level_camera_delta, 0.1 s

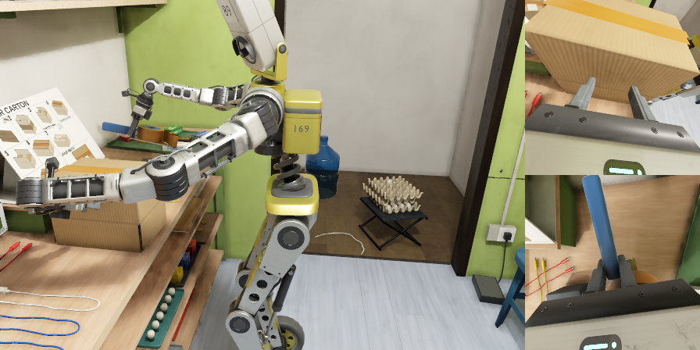R -534 528 1727, -44 88 -15, -12 11 99, 22. L -464 515 1031, 13 53 83, 99 0 -16, 60. Base. Camera 675, 1 38 92, 100 -1 0

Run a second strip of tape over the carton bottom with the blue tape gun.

R492525514504511490478 L500500500 B500500500
